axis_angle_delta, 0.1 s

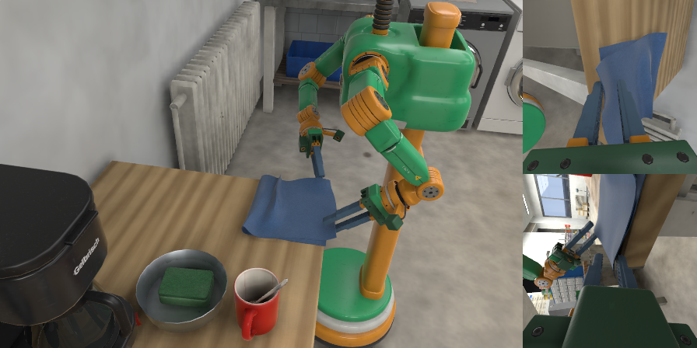R 154 235 871, -25 93 -25, 6 -25 -97, 20. L 113 409 871, 76 0 -64, 64 1 76, 20. Camera 145 1094 1516, 15 -78 -60, -98 -20 1

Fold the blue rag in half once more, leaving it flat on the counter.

right position: 0.1 0.0 -0.6
left position: 0.2 0.0 0.2; gripper: 0.0
